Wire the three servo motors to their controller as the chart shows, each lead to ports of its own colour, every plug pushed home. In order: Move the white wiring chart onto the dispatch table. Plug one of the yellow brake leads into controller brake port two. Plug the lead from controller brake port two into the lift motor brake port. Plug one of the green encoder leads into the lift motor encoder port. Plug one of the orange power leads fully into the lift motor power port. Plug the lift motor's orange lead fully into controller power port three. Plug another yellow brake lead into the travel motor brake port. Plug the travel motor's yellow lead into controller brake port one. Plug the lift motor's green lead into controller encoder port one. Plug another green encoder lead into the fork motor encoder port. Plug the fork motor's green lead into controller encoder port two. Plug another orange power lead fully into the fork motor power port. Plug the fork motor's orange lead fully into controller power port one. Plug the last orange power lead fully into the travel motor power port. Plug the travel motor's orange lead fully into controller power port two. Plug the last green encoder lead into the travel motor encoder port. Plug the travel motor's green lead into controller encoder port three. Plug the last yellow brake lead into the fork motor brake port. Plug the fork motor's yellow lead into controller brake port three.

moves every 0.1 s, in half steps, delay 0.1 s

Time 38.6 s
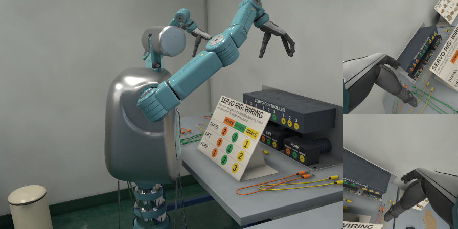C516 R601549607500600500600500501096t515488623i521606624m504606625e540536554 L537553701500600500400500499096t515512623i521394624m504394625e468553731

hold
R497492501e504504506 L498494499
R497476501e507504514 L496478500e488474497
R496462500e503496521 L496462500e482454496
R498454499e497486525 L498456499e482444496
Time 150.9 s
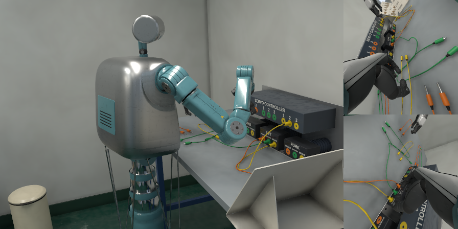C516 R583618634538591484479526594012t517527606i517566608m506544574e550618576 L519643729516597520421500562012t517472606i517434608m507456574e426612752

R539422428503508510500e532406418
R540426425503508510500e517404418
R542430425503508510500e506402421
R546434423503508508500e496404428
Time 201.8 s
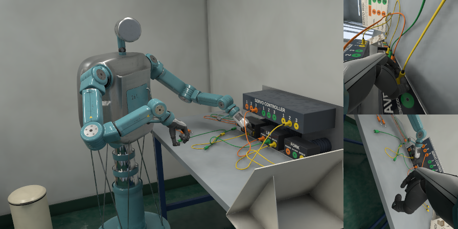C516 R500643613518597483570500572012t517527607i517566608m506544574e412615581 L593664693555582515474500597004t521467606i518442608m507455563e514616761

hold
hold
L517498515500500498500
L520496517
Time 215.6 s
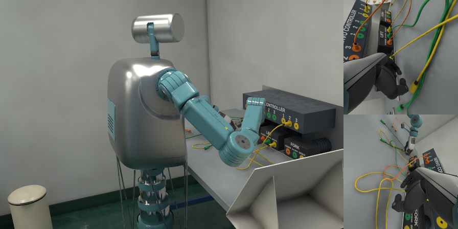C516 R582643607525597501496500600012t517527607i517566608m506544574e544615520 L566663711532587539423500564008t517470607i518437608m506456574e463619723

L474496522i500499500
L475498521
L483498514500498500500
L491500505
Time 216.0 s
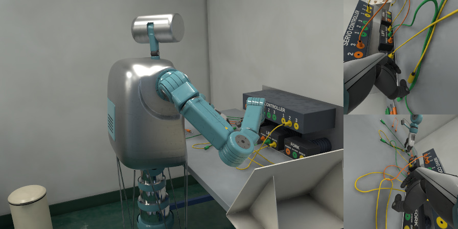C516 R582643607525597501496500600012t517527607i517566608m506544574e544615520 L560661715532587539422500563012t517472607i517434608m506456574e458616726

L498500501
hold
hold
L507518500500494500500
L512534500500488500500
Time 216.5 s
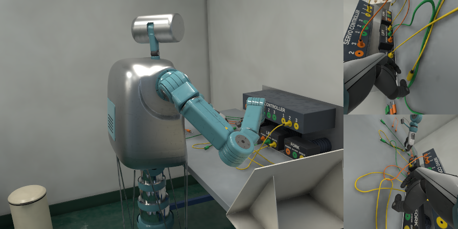C516 R582643607525597501496500600012t517527607i517566608m506544574e544615520 L559661716531587539422500562012t517472607i518434608m506456574e457616727

L510536497
L505528497500496500500
L511518491
L518508487
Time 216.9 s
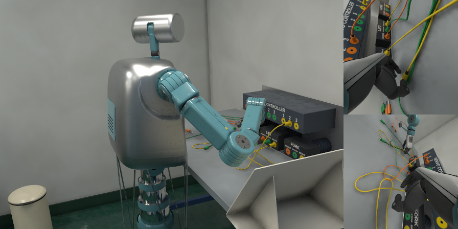C516 R582643607525597501496500600012t517527607i517566608m506544574e544615520 L561668716529587541418500558012t517472607i518434608m506456574e458620723

L520504486500506500500
L515506489500514500500
L508508491500522500500
L504508495500524500500
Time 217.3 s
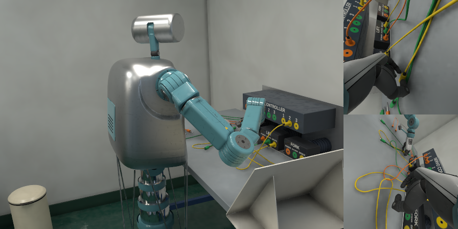C516 R582643607525597501496500600012t517527607i517566608m506544574e544615520 L565670713531587539421500562012t517472607i518434608m506456574e462621722

L502506496500516500500
L503506498t501500500
L503504498498502501500
L502504499
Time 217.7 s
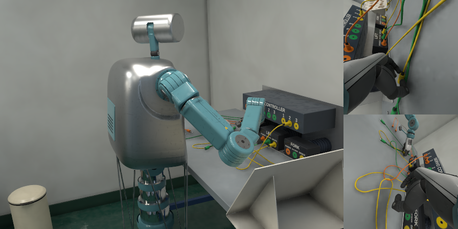C516 R581643607525597501496500600012t517527607i517566608m506544574e544615521 L566670712535586536429500570012t517472606i518434608m506456574e463618724

hold
Lt501498501i500503500
Lt501496501i501505500
Li501505500
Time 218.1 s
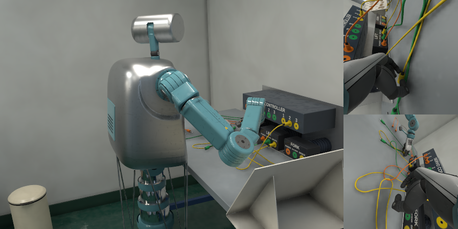C516 R581643607525597501496500600012t517527607i517566608m506544574e544615521 L566670712535587535429500571011t517472606i518435608m506456574e464618724

Lt501496500i501506499
Li500505500
Lt501500500i500503500
Lt501499500i500503499m500500499
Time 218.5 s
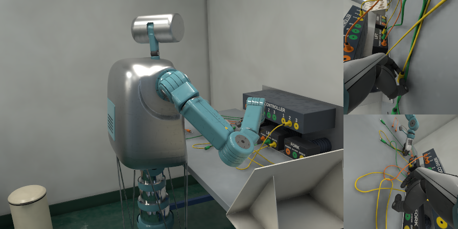C516 R581643607525597501496500600012t517527607i517566608m506544574e544615520 L566670712535587535429500571005t516468606i518441608m506456574e464618724

Lt502497499i501505497m501500497
hold
Lm500500497
Lt501497499m500500497
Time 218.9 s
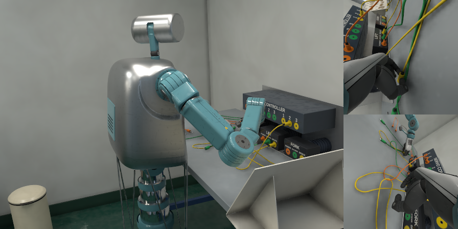C516 R581643607525597501496500600012t517527607i517566608m506544574e544615520 L566670712535587535429500571004t517468606i518441608m507456572e464618724

Lm500500497
hold
Lm500500497
hold
hold
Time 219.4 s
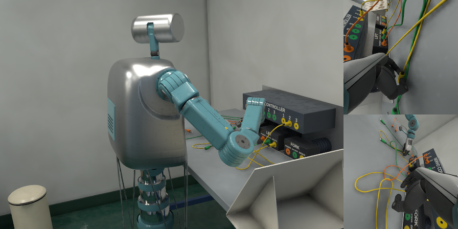C516 R581643607525597501496500600012t517527607i517566608m506544574e544615520 L566670712535587535429500571004t517467606i519441608m507456567e464618724

L499502498499500498500m500499498
L499496498
L499486498
L500476500500498500500
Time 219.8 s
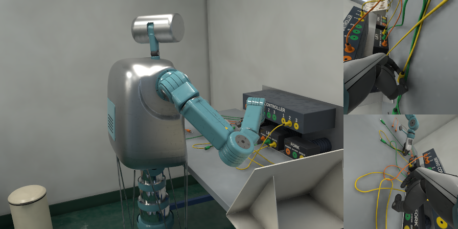C516 R582643607525597501496500600012t517527607i517566608m506544574e544615520 L566670712535587535429500571004t517467607i519441608m507455565e463618724

L500480500
L500492500
hold
hold
E492500
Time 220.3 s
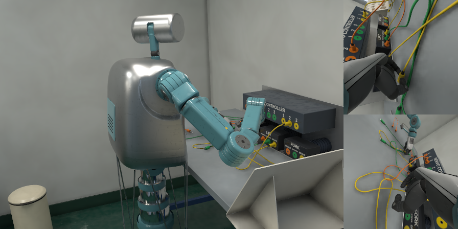C516 R582643607525597501496500600012t517527607i517566608m506544574e544615520 L566666712535587535429500570004t518467607i519441608m507455565e463617725

E471499
E439498
E406497
E379496
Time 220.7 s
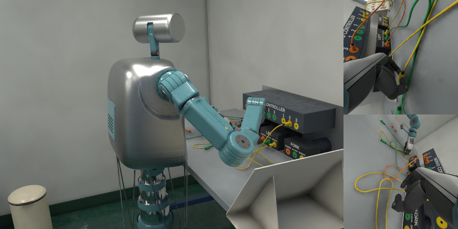C516 R582643607525597501496500600012t517527607i517566608m506544574e544615520 L566666712535587535429500570004t518467607i519441608m507455565e463617725

E363496
E359496
E370496
E394497
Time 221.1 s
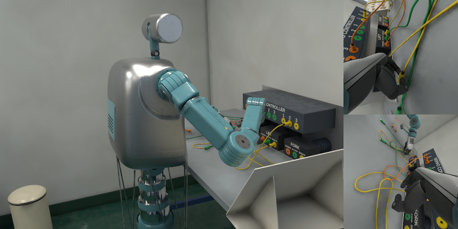C516 R582643607525597501496500600012t517527607i517566608m506544574e544615520 L566666712535587535429500570004t518467607i519441608m507455565e463617725

E428498
hold
hold
hold
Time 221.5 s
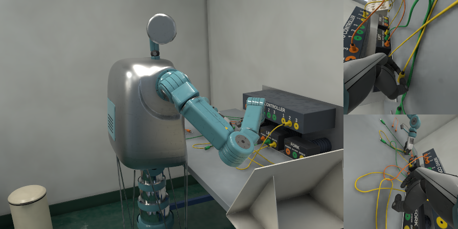C516 R582643607525597501496500600012t517527607i517566608m506544574e544615520 L566666712535587535429500570004t518467607i519441608m507455565e463617725

hold
hold
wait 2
R506500482500508500500 L500472500t501494497i501507497
R514500460500518500500 L500442502498502500500t501491495i502511495
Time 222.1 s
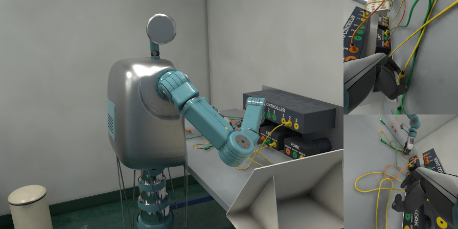C516 R582643606525597501497500600012t517527607i517566608m506544574e544615520 L566666712535587535429500570004t518467607i519441608m507455565e463617725

R525500434500522500500 L498416502496504500500t501490495m500500499
R531498416500522500500 L498402502494506502500i502511494
R535500404500520500500 L500392504494508502500m500500499
R537500402500518500500 L498390502494508502500m500500499
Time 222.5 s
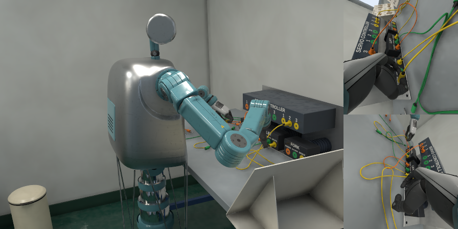C516 R587643591524597497513500599012t517527607i517566608m506544574e539611511 L566647712536588532431502572004t518467607i519442608m507455564e464611730

R537500400500518500500 L498390498494508500500
R537498400500518500500 L498390494492508500500
R537500404500518500500 L500390486492510502500
R535500412500520500500 L500394476492510502500
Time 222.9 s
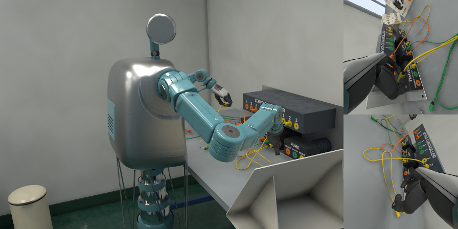C516 R595642570524597494525500597012t517527607i517566608m506544574e533599497 L565624711538589525436506576004t518467607i520442608m507455563e466602735

R527500428498520500500 L502402458494512500500
R520500448498520500500e486476482 L501414442492512498500
R510500474e490492492 L505434422492512498500
R502500492500506500500 L509458406494512498500
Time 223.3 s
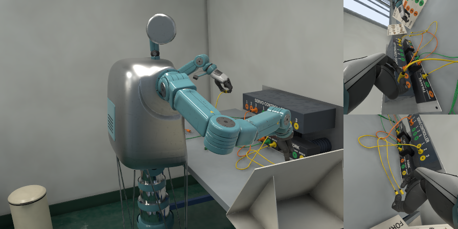C516 R600643556523597491539500592012t517527607i517566608m506544574e529591491 L565604701540590517442510581004t518467607i520442608m507455563e475596736

L513482396494512498500
L515500394494510498500
L517514396496510496500
L519524396496510496500
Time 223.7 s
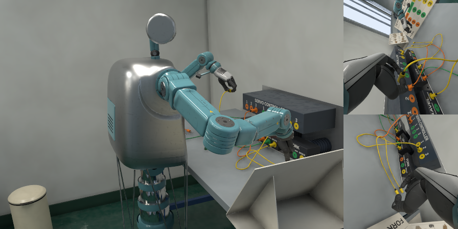C516 R600642556522597490540500592012t517527607i517566608m506544574e528591491 L568601679542590511449514585004t518467607i520442608m507455563e487598731

R500500500 L521534398496508496500
L523538400498508496500
L527542404498508496500
L529544406496506496500
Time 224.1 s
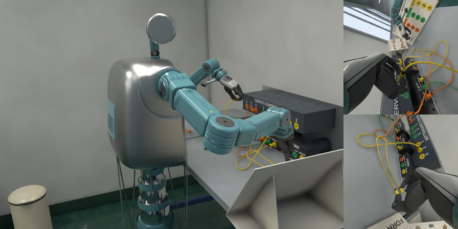C516 R600642556523597490540500592012t517527607i517566608m506544574e528591491 L573608657545589506455516588004t518467607i520442608m507455563e498604721

L533548408496506494500
L539550412498508494500
L547552418498508494500
L555554426498508494500
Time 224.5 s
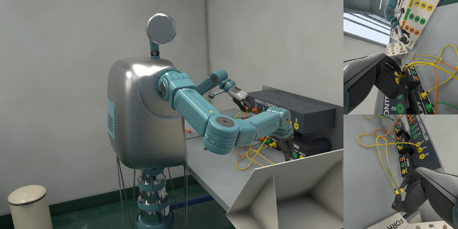C516 R600642556523597490540500592012t517527607i517566608m506544574e528591491 L581619638548588502460519590004t518467607i520442608m507455563e505610708

L569550439496508492500
L582542455496508490500
L586528483498506492500
L582514507498504494500
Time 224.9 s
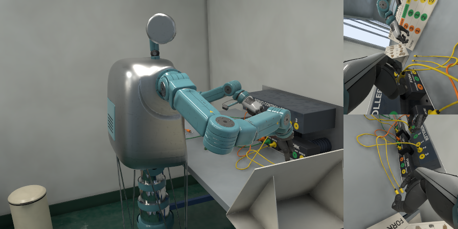C516 R600642556523597490540500592012t517527607i517566608m506544574e528591491 L596628626552585498466523591004t518467607i520442608m507455563e512612695

L570504519
L554500522
L530498514500500498500
hold
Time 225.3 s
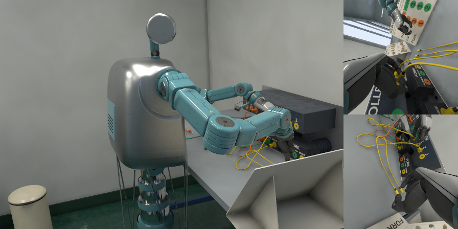C516 R600642556523597490540500592012t517527607i517566608m506544574e528591491 L610629629554584497468524592004t518467607i520442608m507455563e518606690

L502500502
hold
hold
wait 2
L508500500500498498500
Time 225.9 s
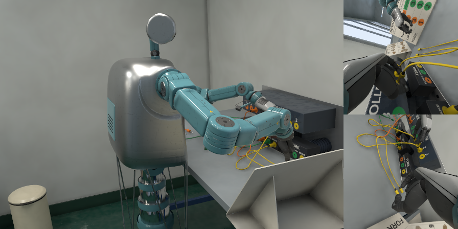C516 R600642556523597490540500592012t517527607i517566608m506544574e528591491 L610629629554584497468524592004t518467607i520442608m507455563e518606690

L518498500
L522498502t502490495
L518498506
L510500504
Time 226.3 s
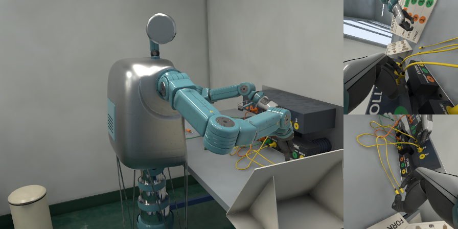C516 R600642556523597490540500592012t517527607i517566608m506544574e528591491 L613629629555584497468524591004t518467607i520442608m507455563e520604688

hold
hold
L508500506502504498500t501488494i501512493
L514500510502508498500t501483491i502516490
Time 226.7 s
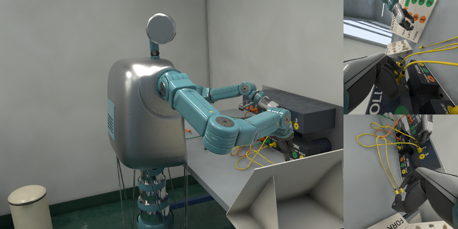C516 R600642556523597490540500592012t517527607i517566608m506544574e528591491 L614629629555584497468524592004t519467607i519442608m507455563e520604687

L518500512502510496500t501483490
L518500514500510496500
L516500514
hold
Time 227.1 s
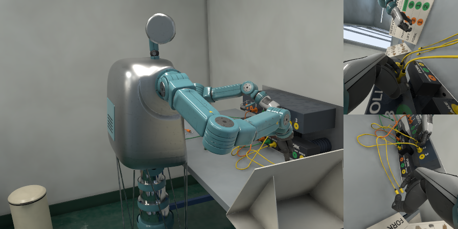C516 R600642556523597490540500592012t517527607i517566608m506544574e528591491 L616629630556583493476525594003t523467606i519442608m507455563e521602686

hold
hold
L512498514502500500500
L514498516502502498500
Lt496484491i503517489
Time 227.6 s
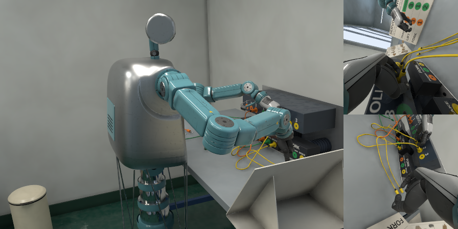C516 R600642556523597490540500592012t517527607i517566608m506544574e528591491 L616629630556582493476524594003t523466606i519442608m507455563e522602686

hold
hold
hold
L504498506t498492496i502509495
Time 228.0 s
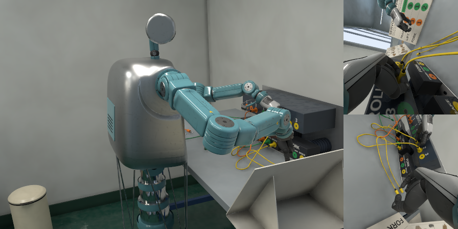C516 R600642556523597490540500592012t517527607i517566608m506544574e528591491 L617629630557582493477524594003t522467606i519442608m507455563e522601686

L500500500t501500500i500501500
Lt500501500i499499500
L500500500t500502500i499498500
Lt500503500i500498500
